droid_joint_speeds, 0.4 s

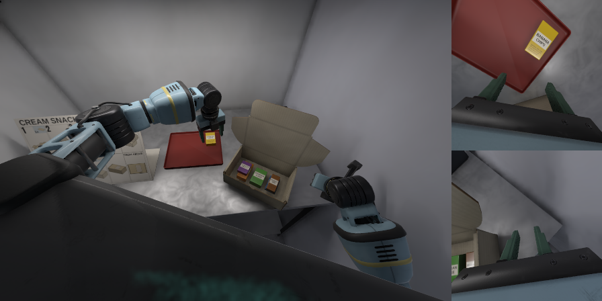R joints 30 22 -24 116 5 -91 39, 498 -244 82, 58 -12 -81, -20 -98 0, 30. L joints 88 32 -78 73 73 -87 85, 579 235 119, 4 3 -100, 71 -70 1, 81. Torso joints 485. Base. Head 18 50. Camera 128 24 603, 61 20 -76, 31 -95 0

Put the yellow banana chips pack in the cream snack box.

[-0.01, 0.00, 0.00, 0.00, 0.00, 0.01, 0.00, 0.72, 0.02, -0.22, -0.09, -0.76, -0.19, 0.48, -1.22, 0.26, 0.003, 0.000, 0.000, 0.000, 0.00, 0.00]
